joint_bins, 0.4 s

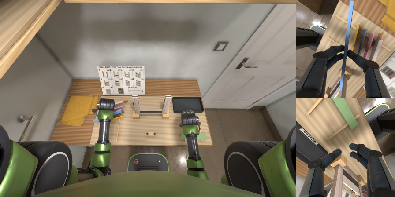R joints 1 -22 115 -22 -59 -145, 380 -261 188, 0 0 -100, -86 51 0, 20, tips 0 -19 145, 12 18 147, -12 18 146. L joints 1 -11 114 -24 -73 -159, 418 291 234, -15 16 -98, 90 43 -7, 3, tips 0 10 144, 12 -10 146, -12 -10 146. Torso joints 834. Base. Head 0 60. Camera 98 0 1042, 50 0 -87, 0 -100 0

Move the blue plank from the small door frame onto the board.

128 128 128 128 128 128 40 128 128 128 128 128 128 128 128 128 141 130 68 123 188 136 0 128 128 128 128 128 128 128 128 128 128 128 128 128 128 128
